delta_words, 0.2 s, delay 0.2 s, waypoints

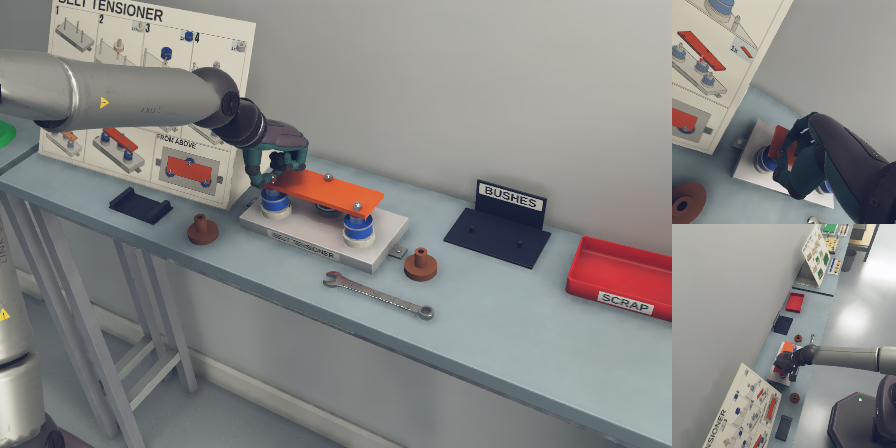R -133 682 926, -2 100 0, 62 1 78, 1, tips 18 34 105, 19 58 108, 6 43 66, -10 40 58, -22 41 53. Base. Camera 1641, -4 64 77, 100 6 0

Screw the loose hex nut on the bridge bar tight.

R left 2 down 1 tipnear 1 cw 29 tipright 1 close 1t500509496i502489495m500500498r500500500l500500499 B500500500
